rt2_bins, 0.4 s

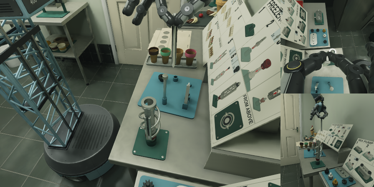R 668 -288 437, -19 -65 -74, -97 24 4, 0, tips 0 -11 174, 30 95 177, 0 6 177, -30 95 176. Camera 655 -671 588, -15 69 -71, 99 13 -8

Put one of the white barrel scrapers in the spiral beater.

0 91 66 92 130 130 131 255 128 128 128 128 128 128 128 128 128 128 128 128
